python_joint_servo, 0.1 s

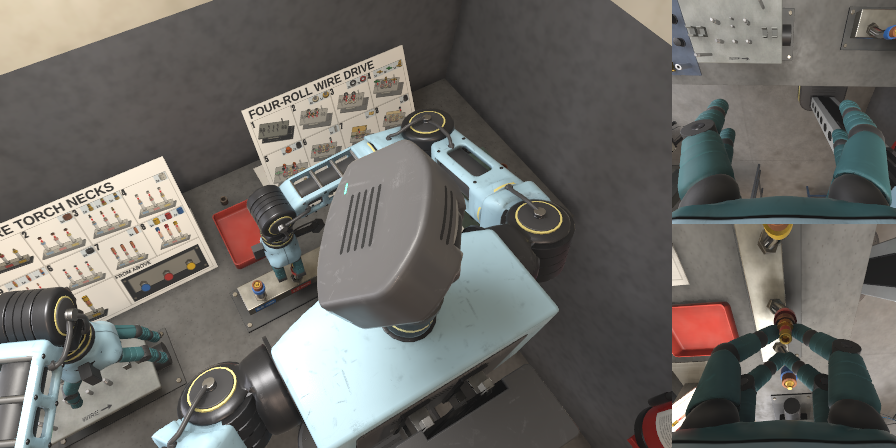R joints 76 9 -92 100 -105 88 95, 358 57 143, 0 0 -100, -100 7 0, 9, tips 18 -11 129, 19 14 130, -19 5 131, -19 -4 131. L joints 63 125 -43 142 -62 92 -66, 245 375 332, 0 0 -100, 0 -100 0, 112, tips 19 66 131, 19 -66 131, -19 -66 131, -19 66 131. Torso joints 784. Base. Camera -88 165 1079, 45 -23 -86, -49 -87 -2
right.servo_j([1.322, 0.156, -1.605, 1.746, -1.827, 1.539, 1.667])
right.gripper.move(0.009)
right.move_thumb(0.018, -0.011, 0.129)
right.move_index(0.019, 0.014, 0.130)
right.move_middle(-0.019, 0.005, 0.131)
right.move_ring(-0.019, -0.004, 0.131)
left.servo_j([1.097, 2.178, -0.759, 2.479, -1.086, 1.604, -1.152])
left.gripper.move(0.112)
left.move_thumb(0.019, 0.066, 0.131)
left.move_index(0.019, -0.066, 0.131)
left.move_middle(-0.019, -0.066, 0.131)
left.move_ring(-0.019, 0.066, 0.131)
torso.move(0.784)
base.move(0.000, 0.000, 0.000)

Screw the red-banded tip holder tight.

right.servo_j([1.323, 0.157, -1.605, 1.745, -1.823, 1.538, 1.643])
right.gripper.move(0.000)
right.move_thumb(0.019, 0.012, 0.115)
right.move_index(0.019, -0.023, 0.105)
right.move_middle(-0.019, -0.033, 0.100)
right.move_ring(-0.019, 0.033, 0.100)
left.servo_j([1.096, 2.178, -0.758, 2.481, -1.086, 1.604, -1.151])
